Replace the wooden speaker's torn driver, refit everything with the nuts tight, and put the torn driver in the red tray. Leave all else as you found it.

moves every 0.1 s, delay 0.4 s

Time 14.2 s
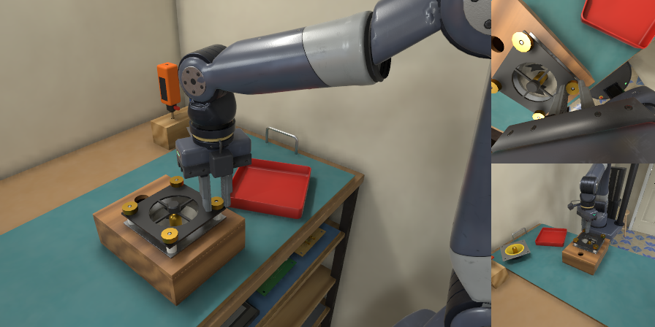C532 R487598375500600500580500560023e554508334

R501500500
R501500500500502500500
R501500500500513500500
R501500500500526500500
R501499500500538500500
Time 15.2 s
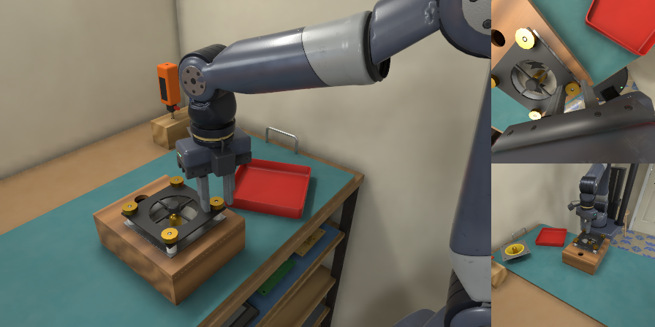C532 R488598375500600500596500527032e554508334

R501499500500551500500
R501499500500553499500
R500499500500553499500
R500500500500552500500
R501500500500552500500
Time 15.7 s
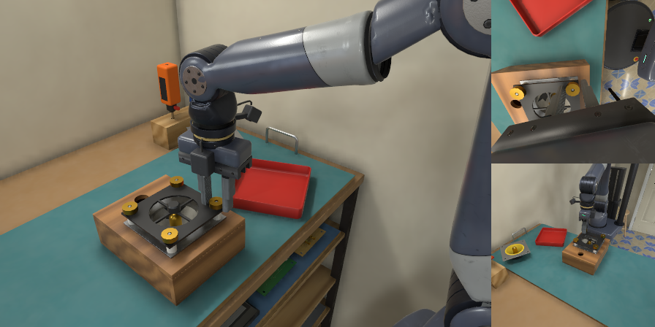C532 R488598375500600500577500436032e554508334

R501499500500553500500
R501499500500552500500
R501500500500551500500
R501500500500551500500
R501500500500553499500
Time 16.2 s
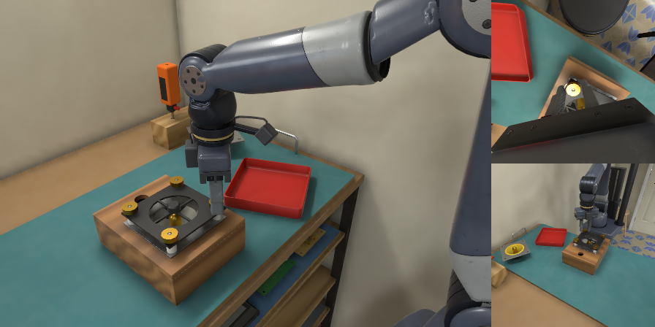C532 R487598375500600500488500401032e554509334

R501499500500553499500
R501499500500553500500
R501499500501553500500
R501500500501553500500
R500500500500552500500
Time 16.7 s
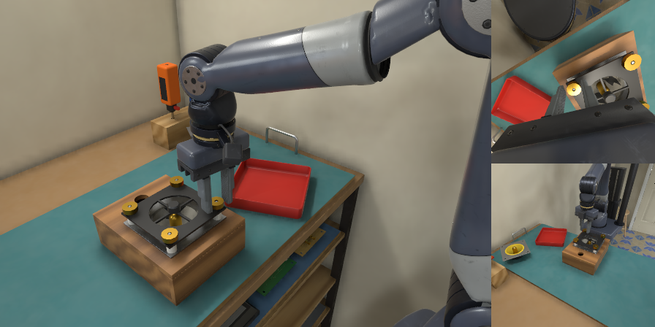C532 R488598375500600500411500454032e554509334

R501499500500552500500
R501499500500553500500
R501500500500552500500
R501500500500553500500
R501499500500549500500
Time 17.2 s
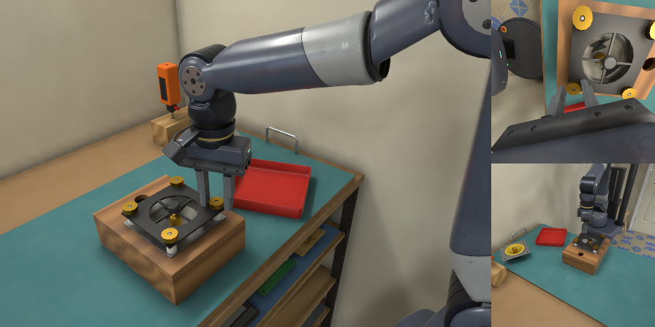C532 R488598375500600500413500548032e554509334

R501499500500530500500
hold
hold
R500500500500500500500
hold
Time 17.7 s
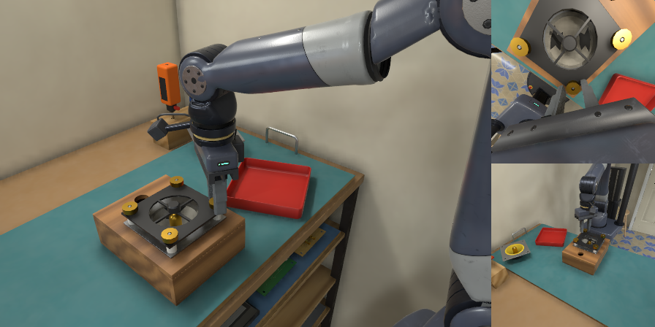C532 R488598375500600500479500598032e554508334

hold
R501499500501509500500
R501499500501517500468
R501499500500512500500
hold
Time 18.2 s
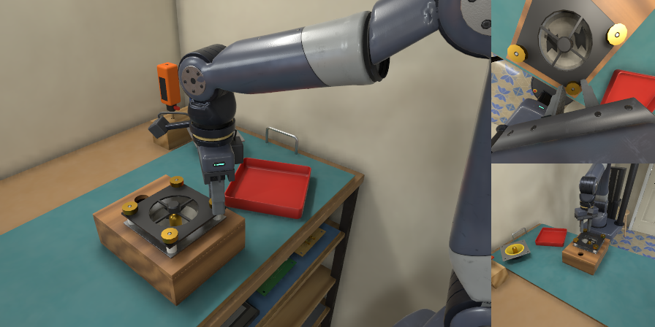C532 R487599375500600500480500598032e554509334

hold
hold
hold
R501500500500488500500
R501500500500474500500
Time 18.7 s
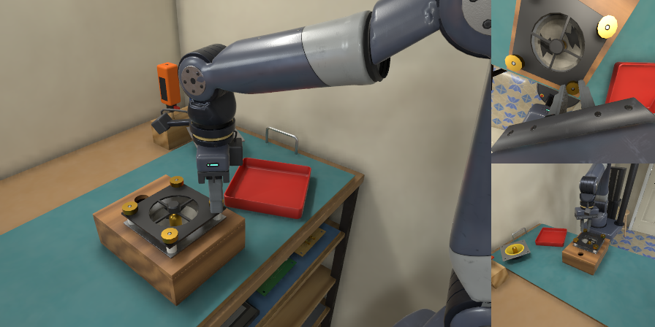C532 R487598375500600500496500600023e554509334

R501500500500461500500
R501500500500452501500
R501500500499449501500
R501500500499448500500
R501500500500447500500
R501500499500448500500
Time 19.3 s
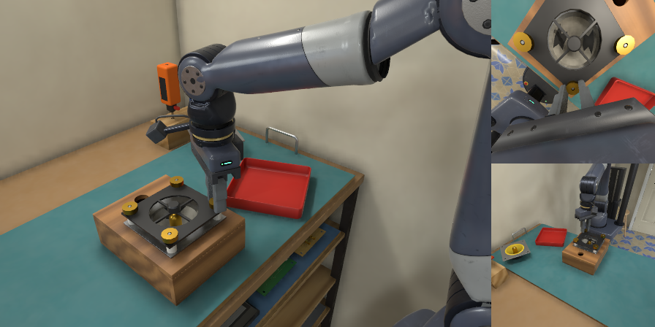C532 R487598375500600500445500584023e554508334

R502500499499448500500
R502500499499448500500
R502500499500447500500
R502500499500447500500
R502500499499448500500
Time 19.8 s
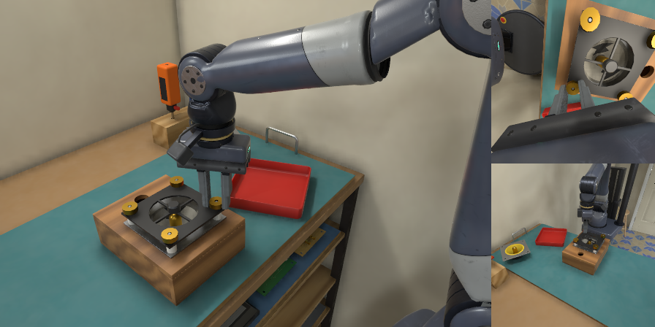C532 R487598375500600500400500501023e554508334

R502500499499447500500
R502500500499448500500
R503500500499448500500
R503500500499447500500
R503500500500448500500
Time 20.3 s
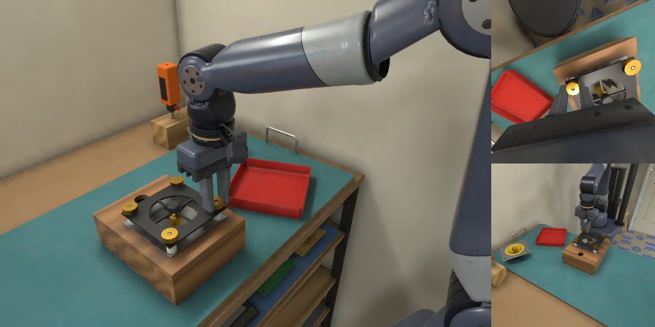C532 R487598375500600501444500417023e554508334

R503500500500448500500
R503500500500448500500
R503500500500448500500
R503500501500448500500
R502500501500448500500
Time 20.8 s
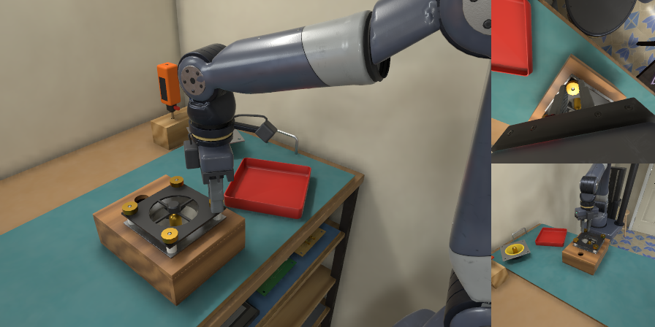C532 R487598375500600500538500407023e554508334

R502500501500448500500
R502500501500447500500
R502500501500447500500
R502500501500447500500
R502500501500450500500
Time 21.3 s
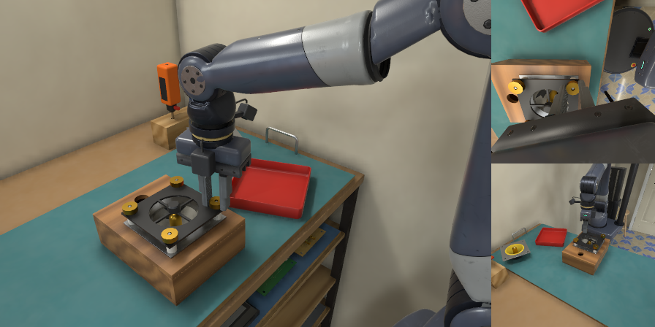C532 R487598375500600500598500479023e554508334

R502500501500461500500
R501500501499473500514
R501500501499487500509
R501500501500496500500
R501499500
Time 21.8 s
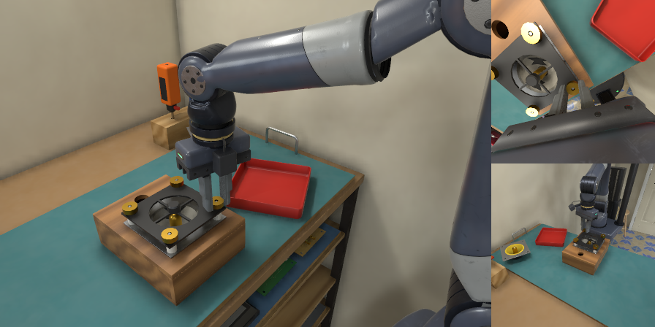C532 R487598375500600500576500565023e554508333

R501499500500502500500
R501499500500512500500
R501499500500526500500
R501499500500539500500
R501500500500547500500
